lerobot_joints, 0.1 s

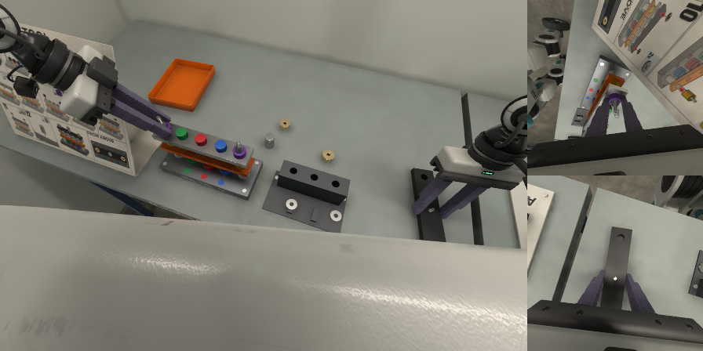R joints 86 72 -106 108 -88 83 -139, 334 -373 21, -26 2 -97, 11 99 -1, 48. L joints 103 76 -109 113 -70 59 -41, 436 256 137, 16 -48 -86, 94 33 0, 27. Torso joints 408. Base. Head 5 62. Camera 134 5 508, 47 4 -88, 9 -100 0
{"right_j1.pos": 85.9, "right_j2.pos": 72.5, "right_j3.pos": -106.1, "right_j4.pos": 107.5, "right_j5.pos": -87.5, "right_j6.pos": 82.9, "right_j7.pos": -139.2, "right_grip.pos": 37, "left_j1.pos": 103.2, "left_j2.pos": 76.1, "left_j3.pos": -109.2, "left_j4.pos": 112.6, "left_j5.pos": -69.7, "left_j6.pos": 59.0, "left_j7.pos": -41.5, "left_grip.pos": 21, "t1.pos": 408.5, "forward.pos": 0.0, "left.pos": 0.0, "turn_left.pos": 0.0, "pan.pos": 5.0, "tilt.pos": 62.1}

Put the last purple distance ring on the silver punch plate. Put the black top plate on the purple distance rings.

{"right_j1.pos": 89.0, "right_j2.pos": 73.0, "right_j3.pos": -103.6, "right_j4.pos": 109.9, "right_j5.pos": -85.3, "right_j6.pos": 87.6, "right_j7.pos": -137.3, "right_grip.pos": 29, "left_j1.pos": 103.0, "left_j2.pos": 76.0, "left_j3.pos": -109.3, "left_j4.pos": 112.4, "left_j5.pos": -69.6, "left_j6.pos": 59.0, "left_j7.pos": -41.6, "left_grip.pos": 33, "t1.pos": 408.6, "forward.pos": 0.0, "left.pos": 0.0, "turn_left.pos": 0.0, "pan.pos": 5.0, "tilt.pos": 62.0}
